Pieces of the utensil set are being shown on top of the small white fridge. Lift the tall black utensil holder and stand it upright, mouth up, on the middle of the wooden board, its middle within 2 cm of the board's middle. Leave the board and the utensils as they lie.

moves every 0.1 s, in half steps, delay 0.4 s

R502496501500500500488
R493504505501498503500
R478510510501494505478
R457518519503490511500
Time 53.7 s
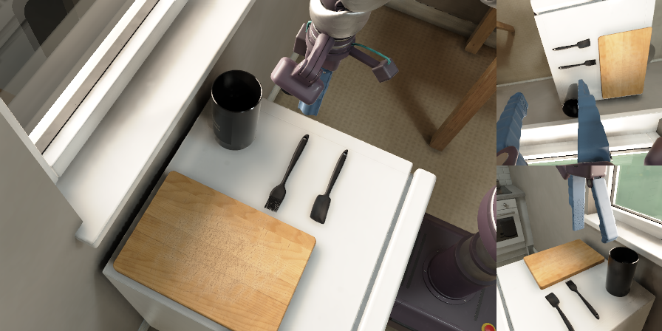C564 R533685363500600500457500410116e591603359

R437528526504486516486
R424534532506482522500
R418540533508482523486
R421546533508482523500
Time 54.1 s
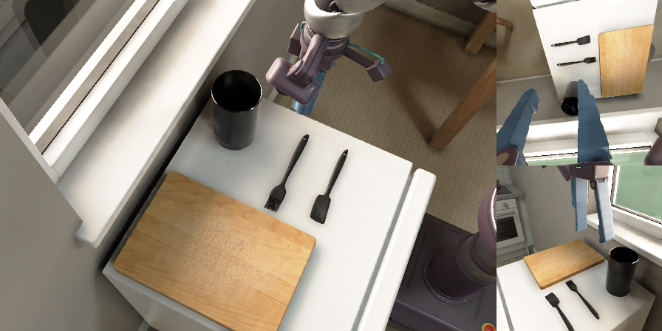C564 R527688365497600501461500408092e588607360

R427548527507482525486
R444548521505484524500
R461548515505486519497
R476536509504490514500
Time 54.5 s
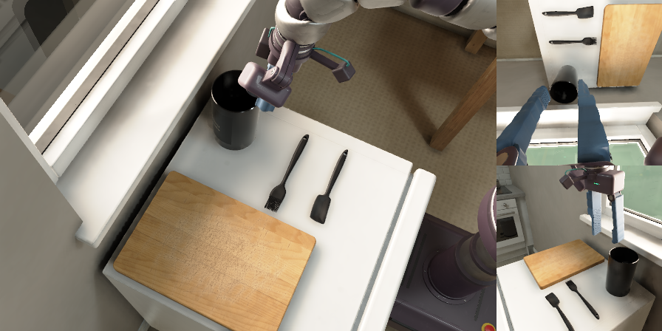C564 R510698371483599504474500403068e581617364

R488526505501496510500
R496516502
R502504501
hold
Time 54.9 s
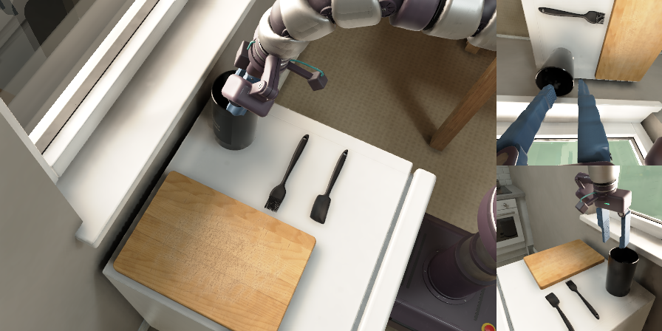C564 R500709375472596504485500401056e580623366

R502494501502500501500
hold
hold
hold
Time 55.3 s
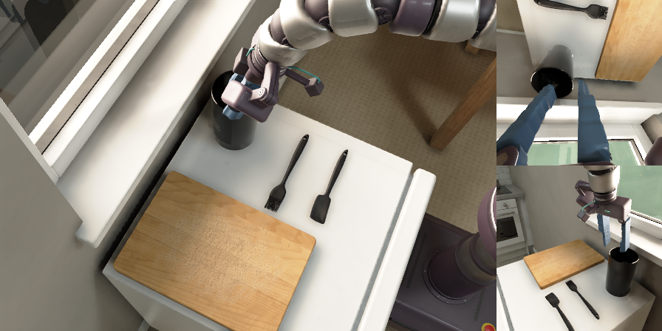C564 R499711375470595504485500401056e580623366

hold
R504494500
hold
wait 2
R500510504
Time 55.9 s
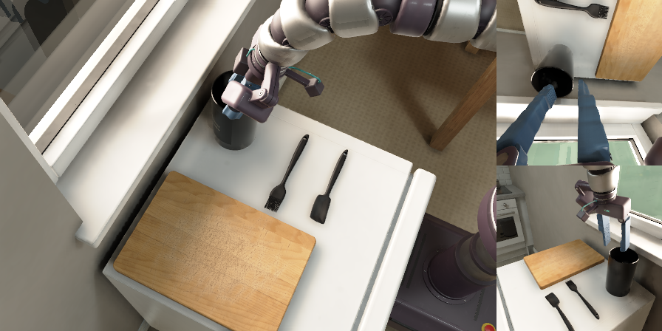C564 R499711375469595505485500401056e581623365

R496526507
R495538509
R495544509499498502500
R496546511
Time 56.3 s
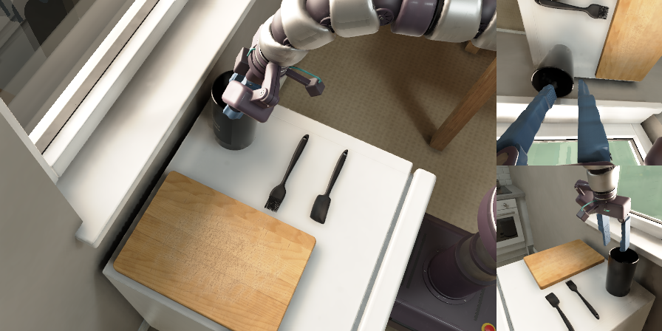C564 R499712375469595505485500401056e580623365

R498540515
R499526513
R499516509
R501506505
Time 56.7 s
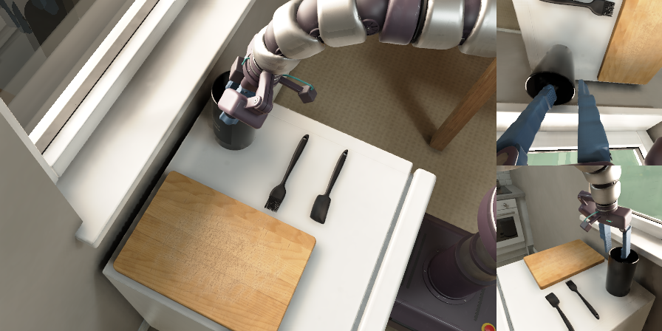C564 R497722377470595504486500401056e577630368

R503500502
hold
hold
hold
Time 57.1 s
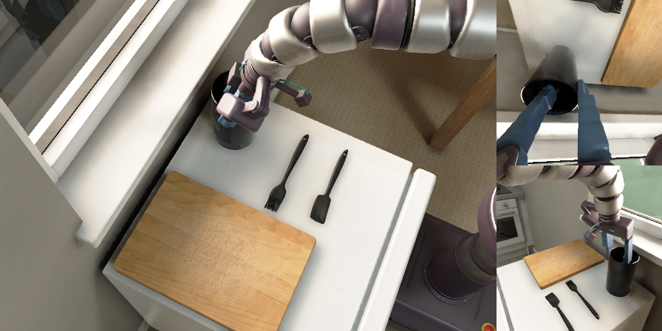C564 R496727379469595504486500401056e577633369

hold
R500496500500500500460
R502496501500500500460
R503496499500500500460
R504496500500500500460
R503496499500500500477
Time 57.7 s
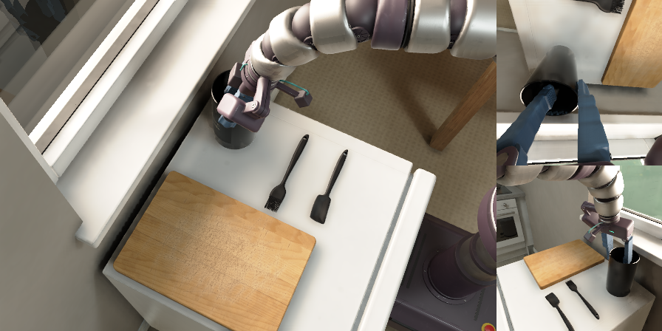C564 R496727379469595504486500401056e577633369

hold
R502498501
hold
R502488501
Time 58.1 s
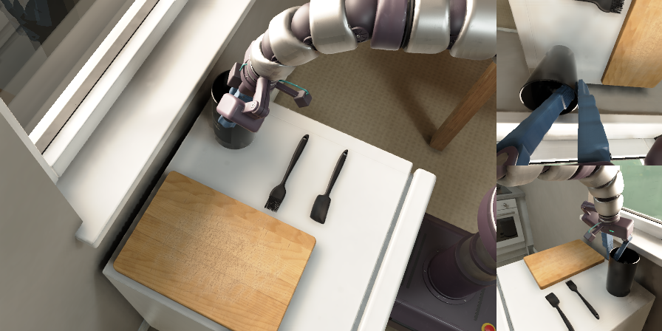C564 R496727379469595504486500401005e577633369

R503470499
R503448488500498500500
R500430472500496500500
R498434448502492501500
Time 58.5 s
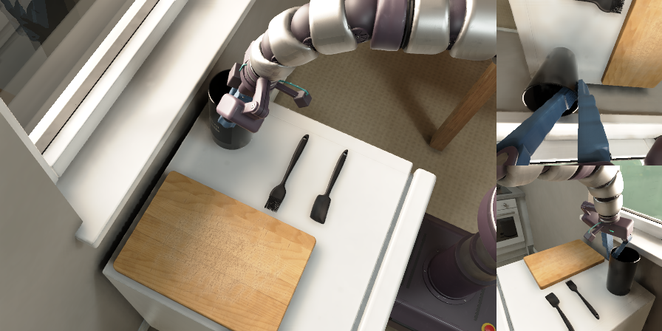C564 R496727379469595504486500401005e577633369

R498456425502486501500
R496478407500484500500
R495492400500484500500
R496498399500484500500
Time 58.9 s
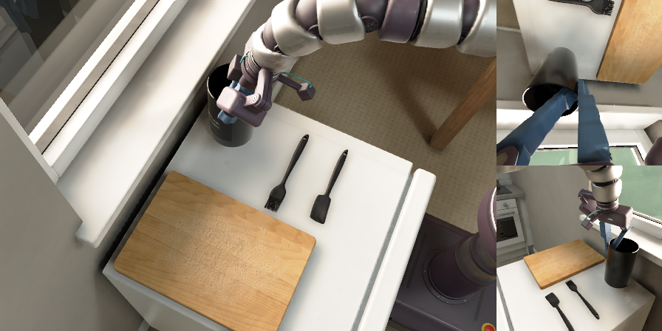C564 R496715373469595503489500401005e578627365

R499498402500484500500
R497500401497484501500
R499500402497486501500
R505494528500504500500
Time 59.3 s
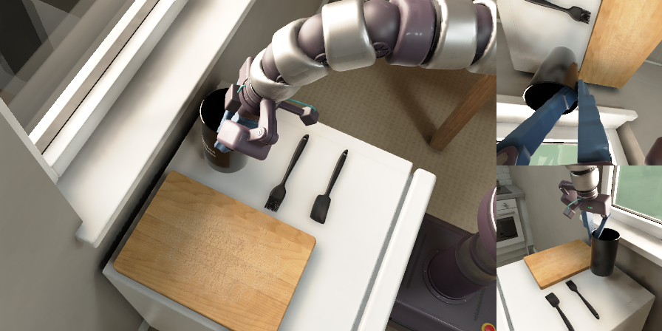C564 R495712352469595501501501400000e578626354

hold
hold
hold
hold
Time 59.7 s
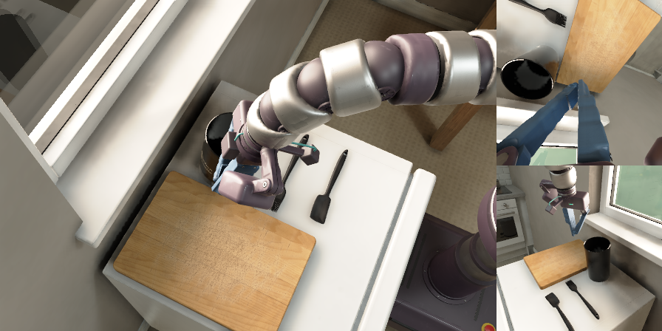C564 R495713339469595500507502400000e577628347

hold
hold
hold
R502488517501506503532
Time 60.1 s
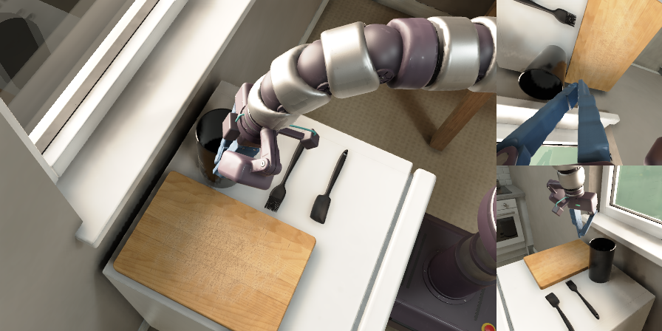C564 R495713343469595499505501400000e577628350

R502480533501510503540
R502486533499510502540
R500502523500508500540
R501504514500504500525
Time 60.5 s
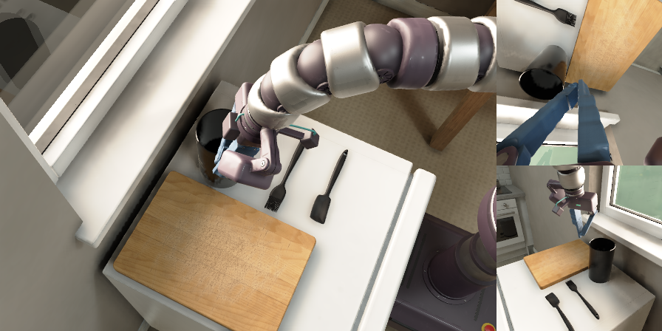C564 R495712345468595500503501400000e578627350

hold
hold
R503496499
hold
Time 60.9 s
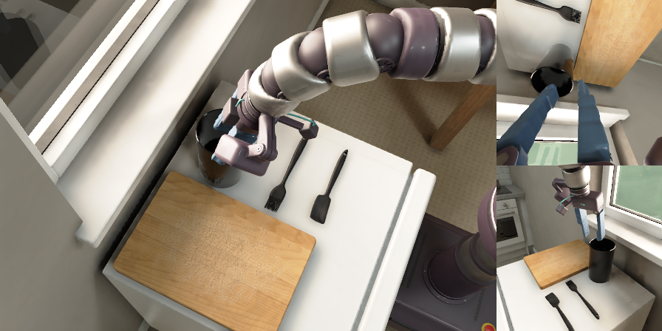C564 R494712350468595501498501400056e578627353

hold
R502510501
R499526502
R498538503
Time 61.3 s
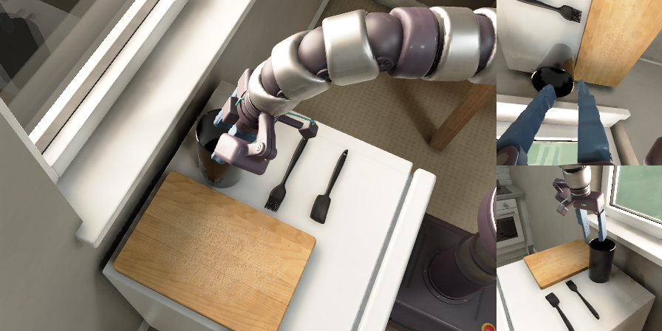C564 R494711350468595501498501400056e578626353

R497540505
R497538510
R497534512
R500528512
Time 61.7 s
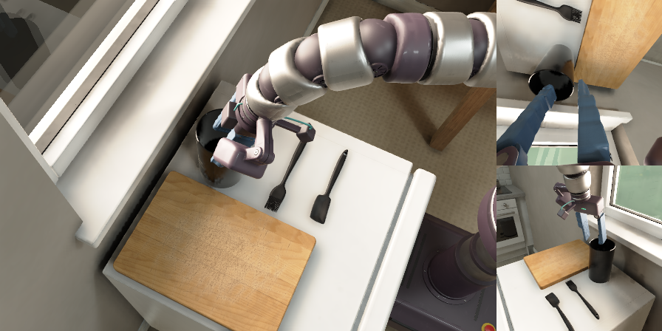C564 R493717351468595501498501400056e576630353

R501518510
R501506505499500502500
R501498503
hold
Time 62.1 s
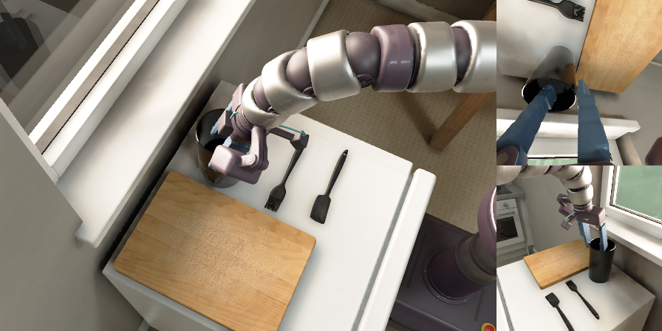C564 R492726352468595501498501400056e575635354

hold
R502496501500500500460
R502496501500500500460
R503496499500500500460
R503496499500500500463
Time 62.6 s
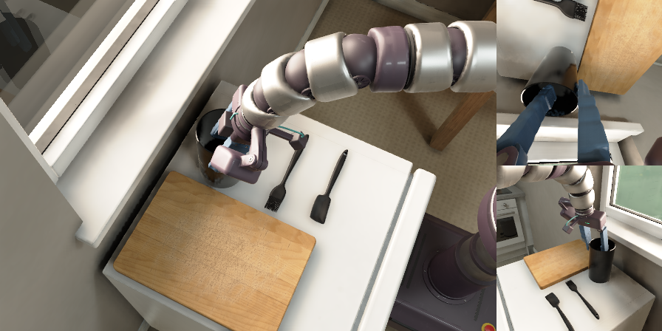C564 R492727353468595501498500400056e574636355

hold
hold
R502484501
R503464499
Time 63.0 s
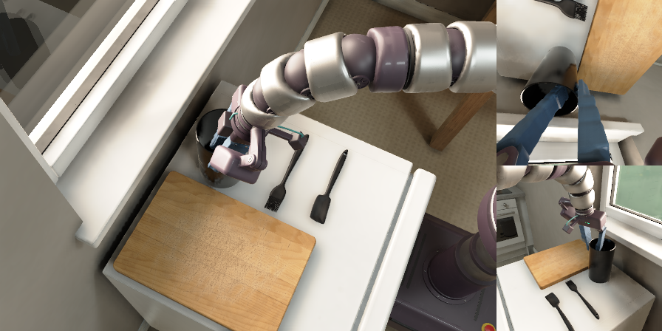C564 R492727353468595501498500400007e574636355

R504444486499498502500
R505430464500492500500
R505436436501486498500
R501462410500484500500
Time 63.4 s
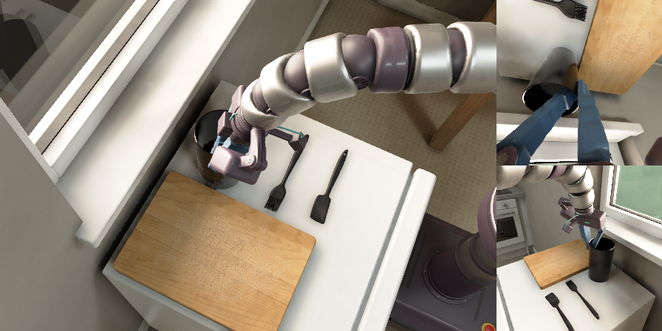C564 R492725353468595501498500400005e575634355

R503488395500484500500
R504498389500484500500
R503498391499484502500
R504500398499484502500e493528448
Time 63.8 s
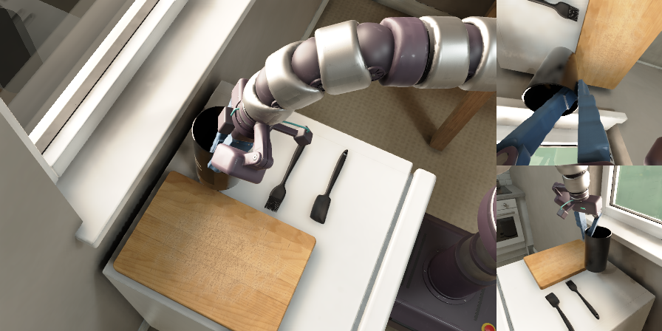C564 R492713343468595499504500400005e576630349

R504506410497486501500e489534455
R503514423497490501500e486538460
R503520446499494502500
R502516469
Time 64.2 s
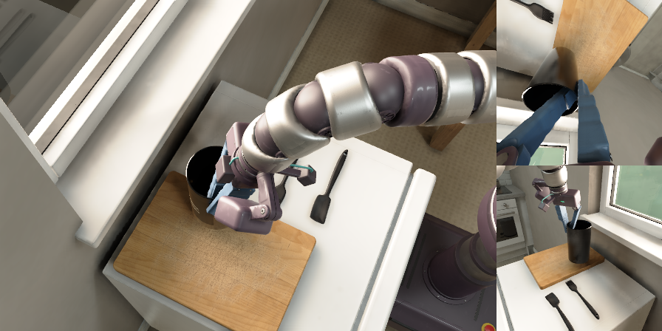C564 R493713319469595495516501401005e574636336

R506512482
hold
hold
hold
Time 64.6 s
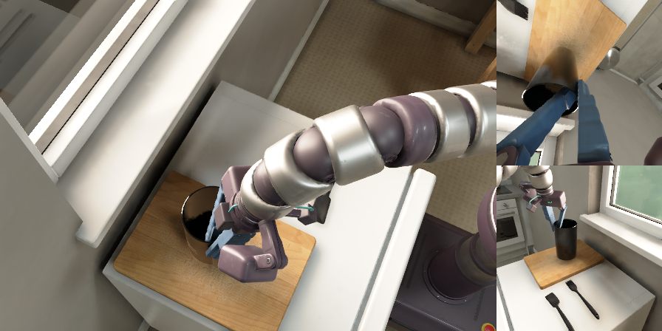C564 R493718303469595493522500403005e573641329

R502496501
R503498499
R507500500
R510502499
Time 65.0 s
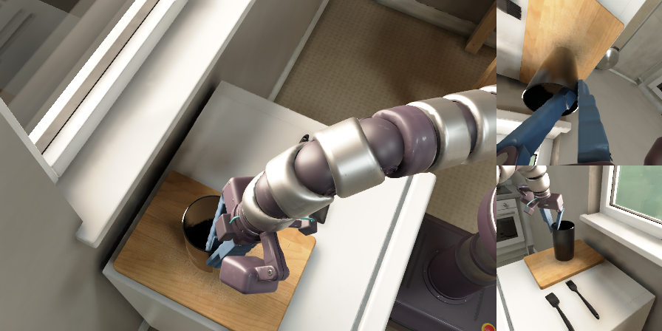C564 R493719303469595492522499403005e573642329

R509502501
R506504501
R503504502
R503502502
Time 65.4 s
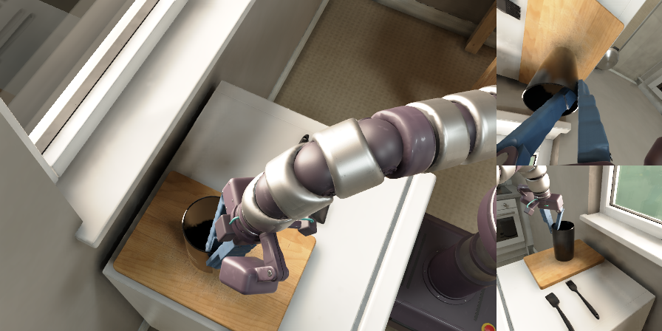C564 R493720302469595492522499403005e574641329

R503496502
R503494502
hold
hold
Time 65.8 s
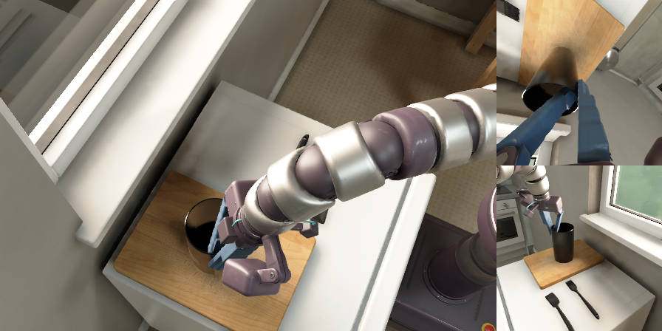C564 R494721302469595493522500403005e574641328

hold
hold
R502496501500500500534
hold
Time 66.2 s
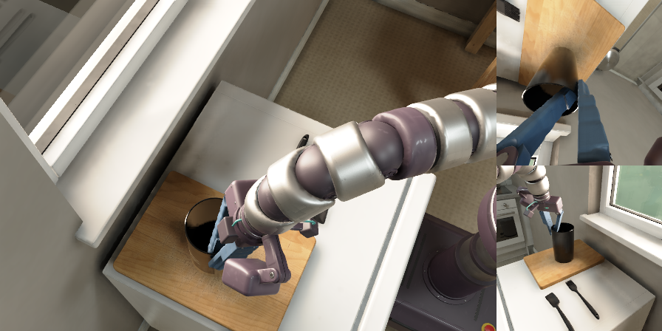C564 R494721302469595493522500403005e574641329

R504496500
hold
R503496502500500500512
R505486496
R509472489
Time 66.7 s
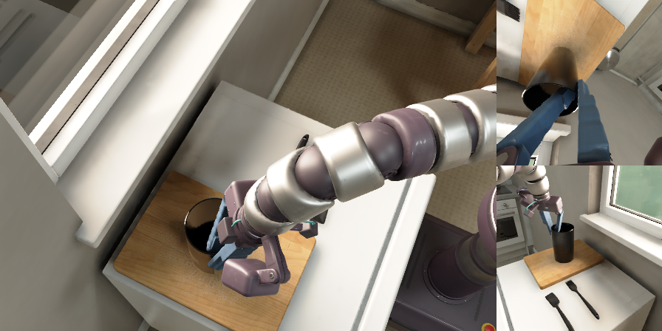C564 R494721302469595493522500403029e574641328

R513450489
R515430495500500500540
R516418500500500500540
R519416504499498497540
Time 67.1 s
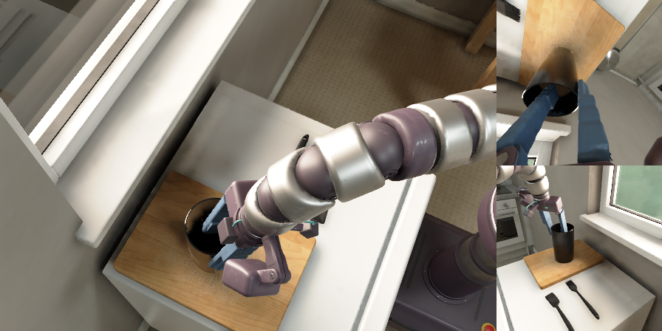C564 R495719301469595493522500403050e574640328

R516420505499498497537
R513426505e502470489
R514442504e507462481
R516450500e505474480
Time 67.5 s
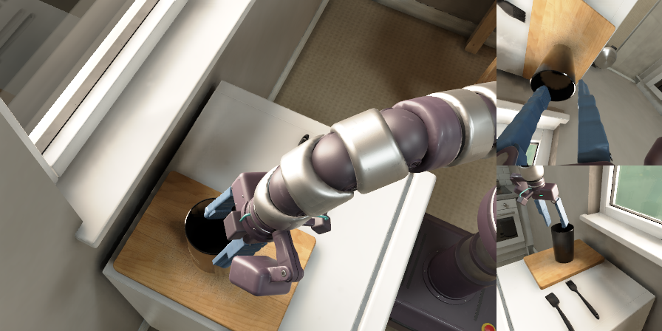C564 R497705300468595493522500403088e577631328

R511468502e497496485
Re493510492
hold
hold
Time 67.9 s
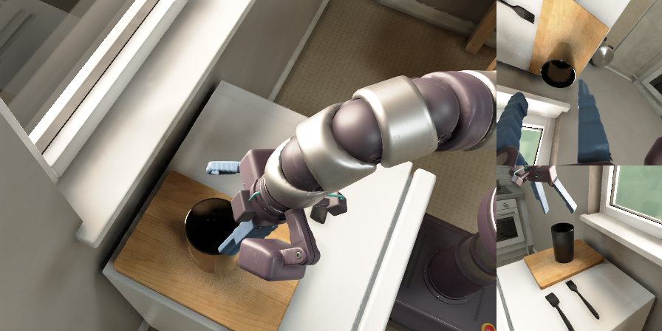C564 R499690301469595492523499403116e579622326

hold
hold
hold
hold
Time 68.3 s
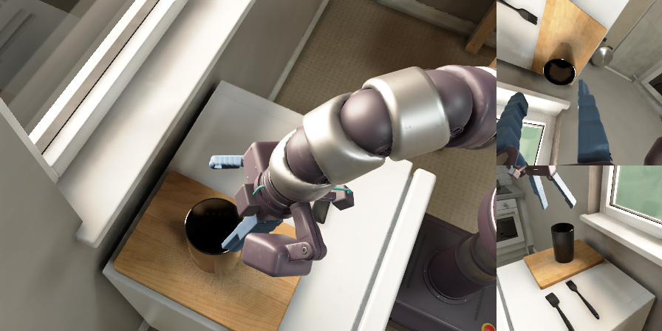C564 R500688301469595492523500403116e579622325

hold
hold
hold
hold
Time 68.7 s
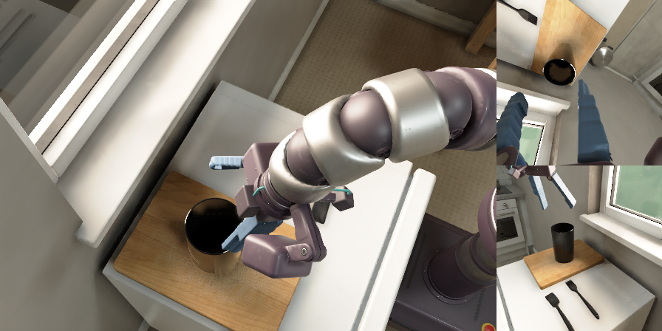C564 R500688301469595492523500403116e579623325

hold
hold
hold
hold
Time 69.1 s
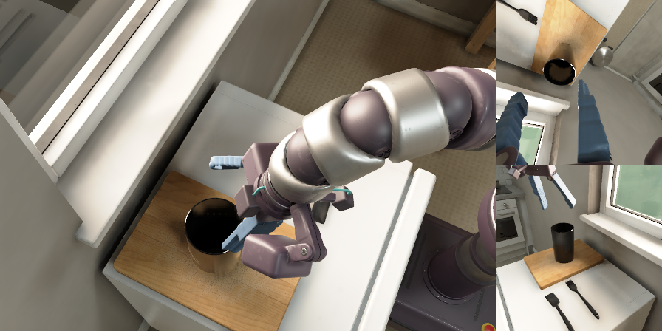C564 R500688301469595492523500403116e579623325

done
